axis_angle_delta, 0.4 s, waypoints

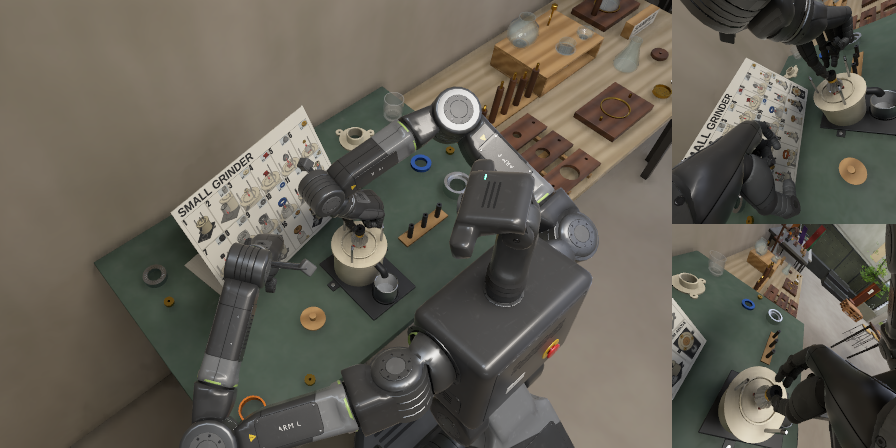R 389 0 991, 0 0 -100, -17 -99 -1, 18, tips 15 30 124, 24 63 125, 6 63 125, -10 40 66, -21 39 60. L 410 223 1002, 0 0 -100, -70 71 0, 30, tips 16 -16 107, 16 -78 108, 6 -44 74, -10 -40 66, -21 -39 60. Base. Camera -160 529 2078, 44 -37 -82, -65 -76 -1

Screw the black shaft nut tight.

right position: 0.1 -0.1 0.0; rotation: 0.00 0.01 1.00 53.5; gripper: 0.6; thumb: 0.0 1.0 -0.2; index: -0.1 -0.6 -0.1; middle: 0.0 -0.7 -0.1; ring: 0.0 0.1 0.0; little: 0.0 0.0 -0.1
left position: -0.1 0.0 0.0; rotation: 0.89 -0.45 0.03 0.1; gripper: 3.0; thumb: 0.0 0.0 0.0; index: 0.0 0.0 0.0; middle: 0.0 0.0 0.0; ring: 0.0 0.0 0.0; little: 0.0 0.0 0.0
base: 0.0 0.0 0.0
